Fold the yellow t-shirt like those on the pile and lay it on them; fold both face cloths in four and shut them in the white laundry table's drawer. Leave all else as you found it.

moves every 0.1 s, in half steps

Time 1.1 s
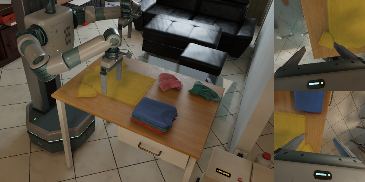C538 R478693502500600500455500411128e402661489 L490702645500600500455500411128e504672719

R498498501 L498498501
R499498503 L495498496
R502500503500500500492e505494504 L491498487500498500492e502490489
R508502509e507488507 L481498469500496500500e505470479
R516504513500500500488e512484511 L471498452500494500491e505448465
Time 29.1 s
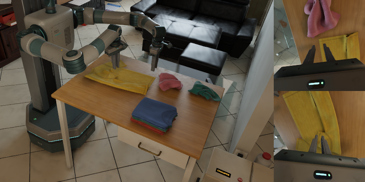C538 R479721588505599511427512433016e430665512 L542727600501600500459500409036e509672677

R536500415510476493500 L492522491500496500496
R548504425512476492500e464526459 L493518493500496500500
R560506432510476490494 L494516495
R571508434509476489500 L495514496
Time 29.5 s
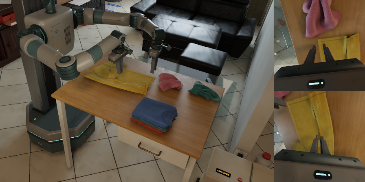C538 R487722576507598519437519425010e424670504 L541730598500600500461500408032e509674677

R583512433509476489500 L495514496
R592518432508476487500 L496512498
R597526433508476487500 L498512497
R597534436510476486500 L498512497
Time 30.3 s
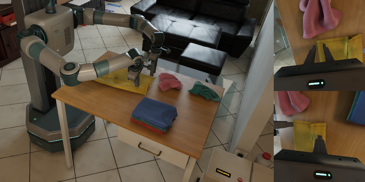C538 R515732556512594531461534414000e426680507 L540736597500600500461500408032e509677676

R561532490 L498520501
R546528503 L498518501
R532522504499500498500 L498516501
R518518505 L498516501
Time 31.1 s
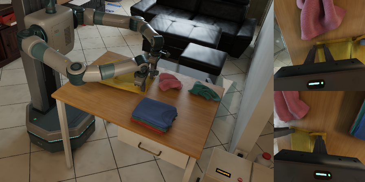C538 R524740556513594532463534414000e432684514 L541742598500600500461500408032e509680677

R495506493
R494502487
R490500482
R491500480
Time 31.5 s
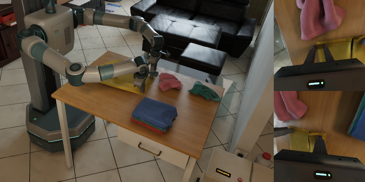C538 R523740554513594532463534414000e431685513 L541742598500600500461500408032e509680677

R491500480
R490500478
R490500478
R488500479
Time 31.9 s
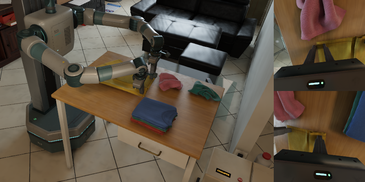C538 R522740551513594532463534414000e430685511 L541742598500600500461500408032e509680677

R489500481
R491500484
R493500486
hold
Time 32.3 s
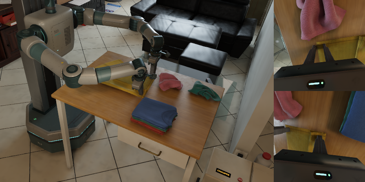C538 R520740548513594532463535414000e428685510 L541742598500600500461500408032e509680677

hold
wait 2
R497494499
R494486499497502502500
R492470498495502503500
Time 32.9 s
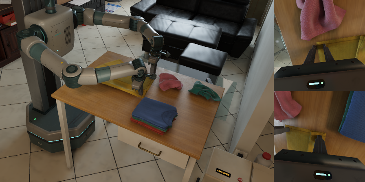C538 R520740548513594532463534414000e428685509 L541742598500600500461500408032e509680677

R488454501492504506500
R485448506490506507500
R476448511490510507514
R464454522490516507507
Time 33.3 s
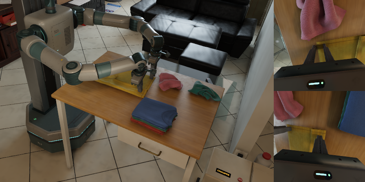C538 R518733548511596527459529413014e429679509 L541742598500600500461500408032e509680677

R454458532490520507495
R440464546491524508500
R430468558491524511505
R423470568491526511500
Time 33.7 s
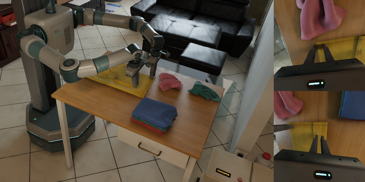C538 R510727555510597520448522418013e426675507 L541742598500600500461500408032e509680677

R419472573492526510503
R415476578492526510500e497470499
R414480579492526510504
R418484581492526510500
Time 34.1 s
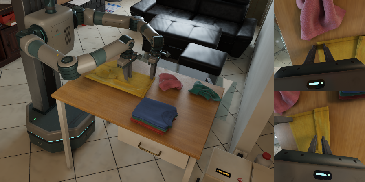C538 R497723566508599514435515425020e425670506 L541742598500600500461500408032e509680677

R422488581492524510500
R429494583492524510500
R431500587494522509506
R432506595495522506500
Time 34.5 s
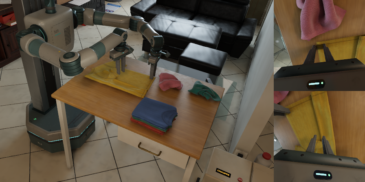C538 R486722579504600509425509434026e428666510 L541742598500600500461500408032e509680677

R430510602495522506500
R430516607493520505500
R431522604493520505500
R441526594493520505500
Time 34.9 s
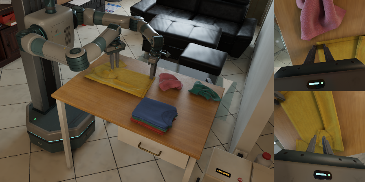C538 R475724596503600504418505443026e434664518 L541742598500600500461500408032e509680677

R454530581495520506508
R472530561496518505500
R482530541495516503500
R491534523497512502500 L498502501
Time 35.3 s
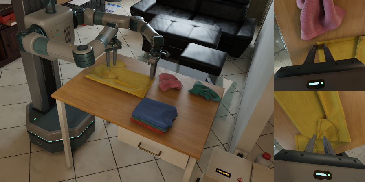C538 R469729607500600501412501452034e440665527 L541742598500600500461500408032e509680677

R495538511e507518507
R498536504
R500528500
R500524500
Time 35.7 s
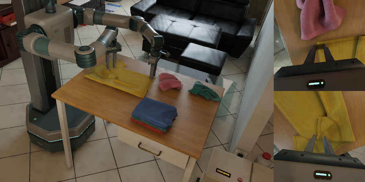C538 R469735608500600500411500455034e442668528 L541742598500600500461500408032e509680677

R500522500
R499522498
R499522498
hold
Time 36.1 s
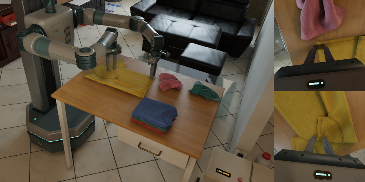C538 R469739608500600500411500455034e442670528 L541742598500600500461500408032e509680677

R497508499
R497502499
hold
hold
hold
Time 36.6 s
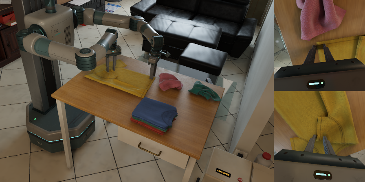C538 R469740608500600500411500455034e442671528 L541742598500600500461500408032e509680677

R497498499502500499495
R496500498502500499490
R495500496
R495500496500500500495
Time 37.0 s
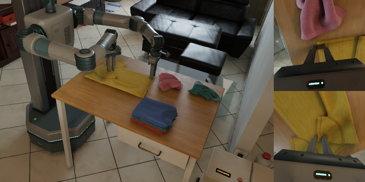C538 R469740608500600501411500455019e441671527 L541742598500600500461500408032e509680677

R495500496
R493500497500500500495
R493498497
R493498497500500500496
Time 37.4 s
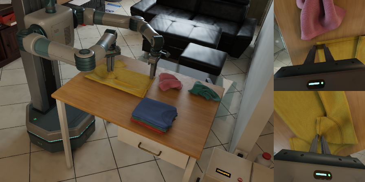C538 R468740607500600501411500455010e441671527 L541742598500600500461500408032e509680677

R493498497
R493498497500500500497
R493498497
R492498498500500500495
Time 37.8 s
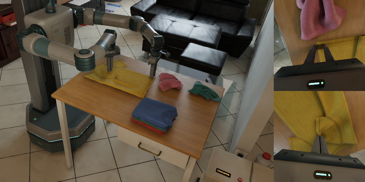C538 R467740607500600501411500455002e441671526 L541742598500600500461500408032e509680677

R493498497
R493498497
R495498496
hold
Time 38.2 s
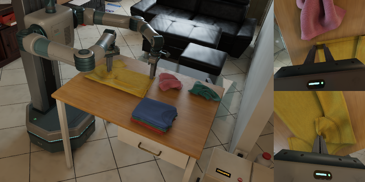C538 R467740607500600501411500455002e440671526 L541742598500600500461500408032e509680677

hold
hold
R499494498
R498486497500498500500
R494474495
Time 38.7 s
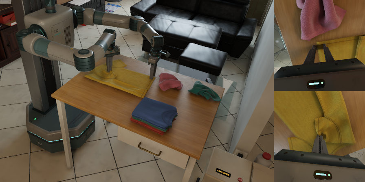C538 R467739606500600501411500454002e440671526 L541742598500600500461500408032e509680677

R489464491500496500500
R484454487500494500500
R479446480500490500500
R477444474500488500500
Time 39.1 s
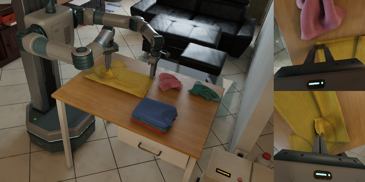C538 R464732604500600501413500451002e439667524 L541742598500600500461500408032e509680677

R474442469500484500500
R472444463500482500500
R467446459498480501500
R467450455498482501500
